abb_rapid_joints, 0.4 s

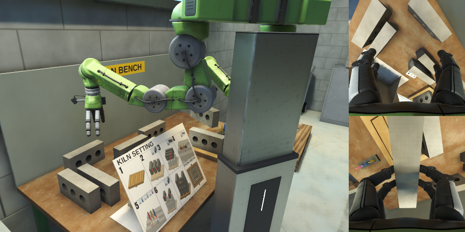R joints -8 -15 71 62 71 -160 -20, 485 -137 239, 1 1 -100, -16 99 1, 43, tips 19 -29 146, 18 30 146, -18 30 146, -18 -29 146. L joints 49 -20 89 45 118 150 -127, 352 503 260, 0 0 -100, 96 -28 0, 126, tips 18 74 147, 18 -74 147, -18 -74 147, -18 74 147. Torso joints 762. Base. Camera -662 583 681, 85 -39 -35, -40 -91 3
T_ROB_R: MoveAbsJ [-8.3,-14.7,70.9,61.6,71.0,-160.0,-20.1], vmax, fine, tool0;
T_ROB_R: g_MoveTo 42.9;
T_ROB_R: Set_thumb [18.6,-29.0,145.9];
T_ROB_R: Set_index [18.4,29.9,145.8];
T_ROB_R: Set_middle [-18.4,29.8,146.0];
T_ROB_R: Set_ring [-18.4,-29.2,145.9];
T_ROB_L: MoveAbsJ [48.9,-19.9,88.9,44.8,118.2,150.4,-127.1], vmax, fine, tool0;
T_ROB_L: g_MoveTo 126.1;
T_ROB_L: Set_thumb [18.4,74.0,146.6];
T_ROB_L: Set_index [18.4,-74.1,146.5];
T_ROB_L: Set_middle [-18.4,-74.1,146.5];
T_ROB_L: Set_ring [-18.4,74.1,146.5];
Set_torso [761.8];
Set_base [0.0,0.0,0.0];

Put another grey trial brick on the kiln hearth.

T_ROB_R: MoveAbsJ [-6.6,-25.4,56.1,85.2,68.2,-157.0,-44.3], vmax, fine, tool0;
T_ROB_R: g_MoveTo 28.0;
T_ROB_R: Set_thumb [18.5,3.9,131.5];
T_ROB_R: Set_index [18.4,-17.5,121.2];
T_ROB_R: Set_middle [-18.4,-17.5,121.4];
T_ROB_R: Set_ring [-18.4,15.9,122.9];
T_ROB_L: MoveAbsJ [48.9,-19.8,88.6,44.9,118.3,150.2,-126.9], vmax, fine, tool0;
Set_base [0.0,0.1,0.0];
